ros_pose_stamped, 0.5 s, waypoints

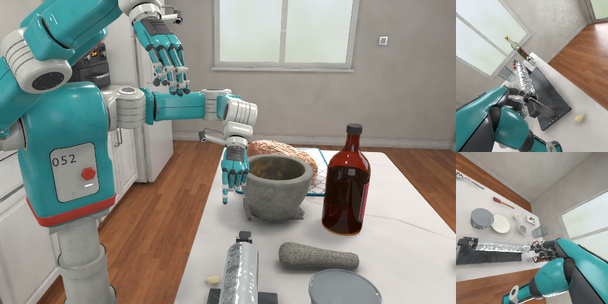R 375 76 411, 0 0 -100, 100 0 0, 63, tips 10 -8 81, 14 69 82, 3 70 83, -8 70 80, -19 69 68. L 351 197 186, 0 -18 -98, -77 62 -11, 46, tips 10 7 79, 10 -69 80, 4 -29 49, -7 -26 44, -14 -25 40. Camera 815 -175 500, -72 59 -36, 63 77 0
right_pose: {position: {x: 0.3751, y: 0.0762, z: 0.4111}, orientation: {x: -0.707, y: -0.707, z: 0.001, w: 0.000}}
right_gripper: {position: 0.0634}
right_thumb: {thumb_x: 0.0098, thumb_y: -0.0076, thumb_z: 0.0813}
right_index: {index_x: 0.0139, index_y: 0.0694, index_z: 0.0821}
right_middle: {middle_x: 0.0026, middle_y: 0.0697, middle_z: 0.0827}
right_ring: {ring_x: -0.0083, ring_y: 0.0701, ring_z: 0.0803}
right_little: {little_x: -0.0186, little_y: 0.0686, little_z: 0.0676}
left_pose: {position: {x: 0.3508, y: 0.1972, z: 0.1860}, orientation: {x: 0.427, y: -0.900, z: 0.082, w: 0.041}}
left_gripper: {position: 0.0464}
left_thumb: {thumb_x: 0.0101, thumb_y: 0.0074, thumb_z: 0.0794}
left_index: {index_x: 0.0097, index_y: -0.0691, index_z: 0.0802}
left_middle: {middle_x: 0.0043, middle_y: -0.0288, middle_z: 0.0491}
left_ring: {ring_x: -0.0068, ring_y: -0.0265, ring_z: 0.0439}
left_little: {little_x: -0.0140, little_y: -0.0253, little_z: 0.0398}

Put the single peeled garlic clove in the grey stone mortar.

right_pose: {position: {x: 0.3753, y: 0.0759, z: 0.4110}, orientation: {x: -0.708, y: -0.707, z: 0.002, w: 0.000}}
left_pose: {position: {x: 0.3433, y: 0.1414, z: 0.1337}, orientation: {x: 0.280, y: -0.960, z: 0.022, w: -0.010}}
left_gripper: {position: 0.0467}
left_thumb: {thumb_x: 0.0100, thumb_y: 0.0075, thumb_z: 0.0793}
left_middle: {middle_x: 0.0046, middle_y: -0.0285, middle_z: 0.0498}
left_ring: {ring_x: -0.0069, ring_y: -0.0266, ring_z: 0.0445}
left_little: {little_x: -0.0141, little_y: -0.0252, little_z: 0.0401}
